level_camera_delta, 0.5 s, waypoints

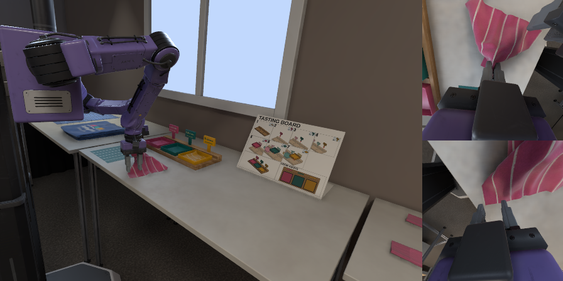R -300 430 931, 0 100 0, 83 0 57, 38. L -313 402 1063, 15 98 -13, -67 0 -74, 7. Base. Camera 473, 2 29 96, 100 -8 0

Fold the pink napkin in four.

R545502541500491500504 L500500500 B500500500
